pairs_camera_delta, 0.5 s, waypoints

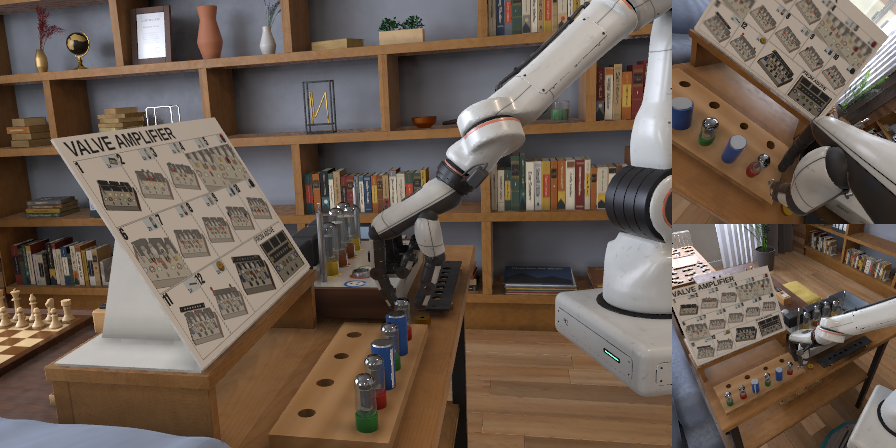R 112 117 1054, 6 98 20, -97 1 25, 8, tips 22 45 177, 22 87 179, 9 62 106, -15 57 94, -30 55 85. Base. Camera 1178, -6 -98 -20

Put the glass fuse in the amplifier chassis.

position x=+1 y=+15 z=+4 rotation rx=+0.1 ry=+0.4 rz=-0.3 grip=-3 thumb thumb_x=+0 thumb_y=+2 thumb_z=-1 index index_x=+0 index_y=-2 index_z=+0 middle middle_x=+0 middle_y=+0 middle_z=+0 ring ring_x=+1 ring_y=+0 ring_z=+0 little little_x=+0 little_y=+0 little_z=+0 | base forward=+0 left=+0 turn_left=+0.0
